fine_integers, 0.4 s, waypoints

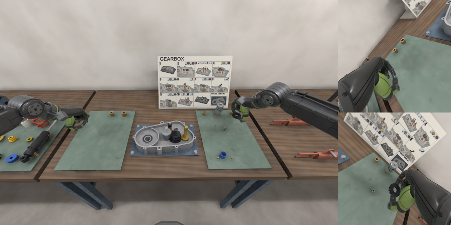R 572 -326 78, -3 -1 -100, 99 15 -3, 19, tips 17 23 107, 17 69 108, 6 44 64, -10 43 57, -22 41 52. L 516 399 68, -3 1 -100, -95 31 3, 0, tips 17 -35 106, 19 -56 108, 6 -44 68, -10 -41 60, -21 -41 55. Base. Head 0 43. Camera 105 0 542, 73 0 -68, 0 -100 0
57191,-32627,7785,-20386,-23687,444,1890,1653,2293,10668,1728,6926,10773,650,4440,6449,-1009,4269,5716,-2177,4143,5244,51552,39859,6763,18362,-25314,-394,16,1740,-3457,10640,1859,-5574,10792,649,-4372,6780,-963,-4117,5977,-2137,-4056,5455,0,0,0,-7,7512

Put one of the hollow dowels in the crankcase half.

52345,-18781,11794,-20314,-23586,463,409,1653,2555,10535,1709,6512,10621,647,4442,6440,-1017,4291,5692,-2143,4149,5256,49480,27023,10528,13038,-28477,-122,0,1767,-3673,10568,1921,-5278,10652,647,-4380,6801,-972,-4075,5993,-2107,-4066,5468,-23,-17,0,12,7510
